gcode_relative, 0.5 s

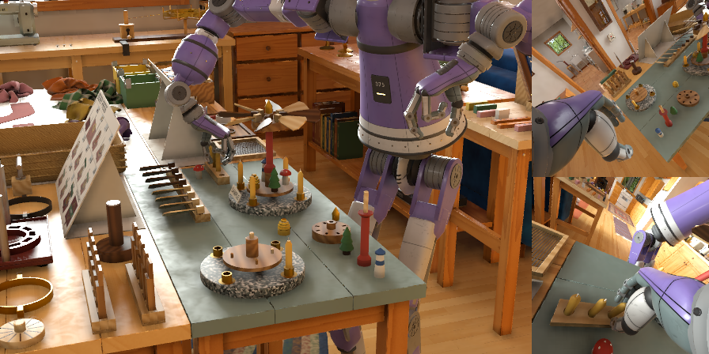R 148 -480 57, 0 0 -100, -58 81 0, 27, tips 15 26 124, 24 67 125, 6 68 125, -10 40 66. L 360 326 327, 0 0 -100, -70 71 0, 44, tips 15 -17 124, 23 -76 125, 6 -76 126, -10 -40 66. Base. Camera 1581 1000 701, -70 -63 -32, -67 75 -2

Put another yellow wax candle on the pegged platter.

T1 G91 G1 X-0.3 Y0.2 Z-0.4 A0.0 B0.0 C0.5 S10.0
T1 M100 (thumb) 0.1 6.8 0.0
T1 M100 (index) 0.0 -8.4 0.1
T1 M100 (middle) 0.0 -8.5 0.0
T2 G91 G1 X0.0 Y0.0 Z0.0 A0.0 B0.0 C0.0 S43.8
